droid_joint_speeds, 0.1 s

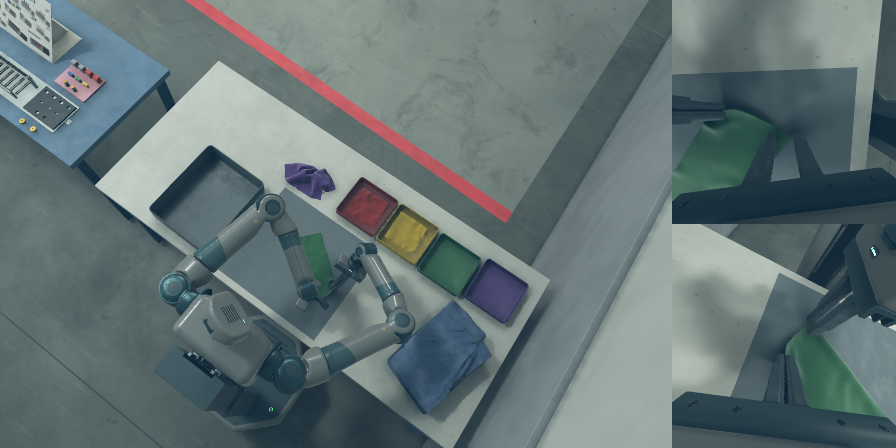R joints 77 34 -99 91 113 -86 -137, 483 -150 823, -56 16 -81, -10 96 26, 2. L joints 92 -5 -117 116 78 -67 39, 375 -97 813, 4 1 -100, -99 -11 -4, 30. Torso joints 703. Base. Camera 24 -356 2976, 30 16 -94, 58 -81 5

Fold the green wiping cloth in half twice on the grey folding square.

[0.00, 0.00, 0.00, 0.01, 0.00, 0.00, 0.00, 1.00, 0.01, 0.02, -0.01, 0.02, -0.06, 0.01, 0.00, 0.79, 0.000, 0.000, 0.000, 0.00]
